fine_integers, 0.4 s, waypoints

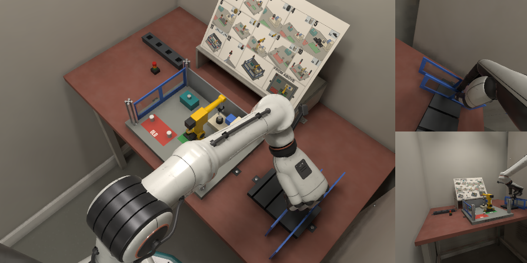R 608 -15 97, 0 -7 -100, 13 -99 7, 0, tips 22 56 176, 24 74 178, 9 62 94, -14 58 84, -30 58 76. Base. Camera 200 -142 956, 28 45 -85, 85 -52 0
60841,-1525,9742,30667,2000,-60,0,2160,5552,17606,2436,7439,17841,925,6230,9421,-1385,5780,8408,-3039,5796,7592,0,0,0

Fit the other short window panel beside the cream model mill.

60851,-1500,11433,30672,2013,-51,57,2334,7729,16788,2726,5278,16870,926,6335,8882,-1477,6041,7976,-3039,5896,7292,-6,33,-2
